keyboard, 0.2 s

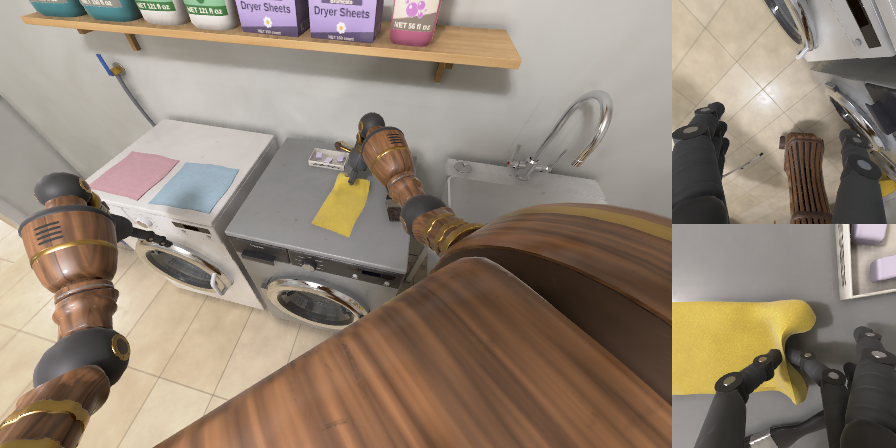R 62 630 712, -18 98 12, 33 -5 94, 1, tips 0 -10 145, 23 83 143, 0 9 147, -23 79 144. L -534 585 361, 0 100 0, 86 0 51, 126, tips 0 76 145, 23 -74 147, 0 -74 147, -23 -74 147. Camera 675, 0 78 62, 100 0 0

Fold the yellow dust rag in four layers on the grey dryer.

R> a6 r19 s15 i4 l1 x1 thumb 0 -1 1 index 0 -1 1 middle 0 1 1
